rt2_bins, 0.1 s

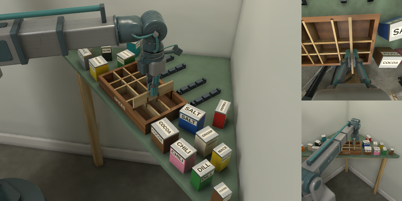R 683 196 93, 0 0 -100, 69 -72 1, 5. Camera 782 -543 711, -11 74 -66, 99 14 0

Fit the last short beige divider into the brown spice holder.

0 128 128 127 128 128 128 255
